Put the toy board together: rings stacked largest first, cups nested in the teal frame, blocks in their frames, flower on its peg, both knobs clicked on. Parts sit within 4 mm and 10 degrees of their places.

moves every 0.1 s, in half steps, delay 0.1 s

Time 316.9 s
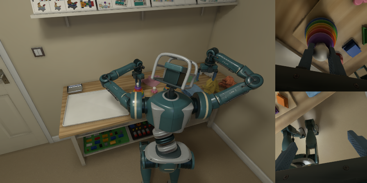C536 R621660502500600500600500499110e666629447 L494698543500600501569501427030e434658500

hold
L501502497
L502500499
L500498500
L500496500
hold
hold
L500498500
L500500500
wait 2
L500500500498500501530
hold
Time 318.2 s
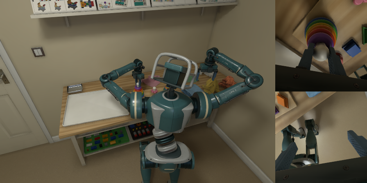C536 R621660502500600500600500499110e666629447 L494698543500600501569501427032e434658501

hold
hold
hold
hold
L500498500
L500490500
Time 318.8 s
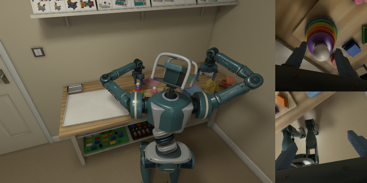C536 R621660502500600500600500499110e666629447 L494698543500600500569500427060e434658501

L500478500
L500466500e503480498
L500456500
L500446500
L500444500e508462493
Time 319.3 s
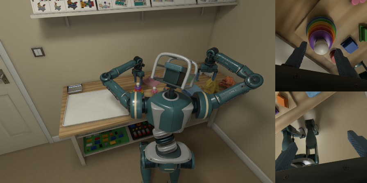C536 R621660502500600500600500499110e666629447 L494689543500600500569500427060e436653501

L501450497
L501466497
L500484500
hold
hold
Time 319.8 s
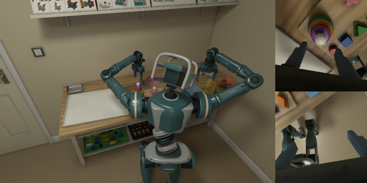C536 R621660502500600500600500499110e666629447 L494680543500600500569500427060e437648500

hold
L491502496500500500540e491492489
L480502493500500500540
L467504491500500500540e477492472
L459506489500500500537
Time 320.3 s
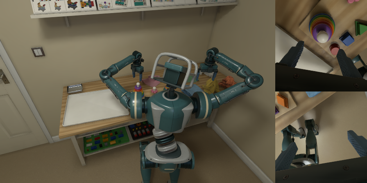C536 R621660502500600500600500499110e666629447 L490681542500600500569500427082e434647497

L447504484
L437502483
L427500481
L421498478
L420498476
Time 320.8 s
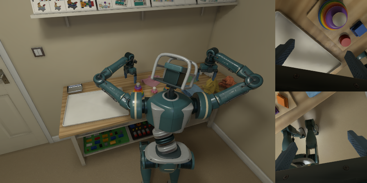C536 R621660502500600500600500499110e666629447 L473681537500600500569500427110e424651486

L420498476e462518446
L419500475
L420502472
L425504473
L433502476
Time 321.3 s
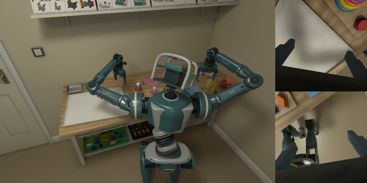C536 R621660502500600500600500499110e666629447 L452681529500600500569500427110e416657472

L443502480
L453502485500500500500e488508467
L462502489
L471500493
L484500495
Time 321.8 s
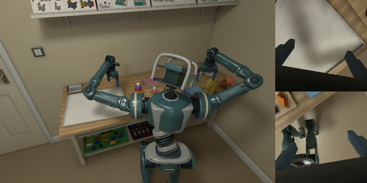C536 R621660502500600500600500499110e666629447 L440682525500600500569500427110e413660464

L496500500
hold
hold
L500500500
hold
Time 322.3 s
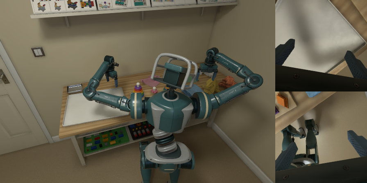C536 R621660502500600500600500499110e666629447 L439682525500600500569500427110e413661464

hold
hold
hold
hold
hold
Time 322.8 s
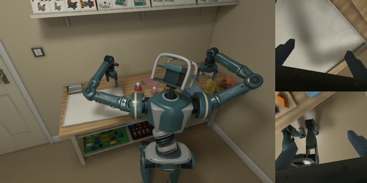C536 R621660502500600500600500499110e666629447 L440682525500600500569500427110e413661464

done
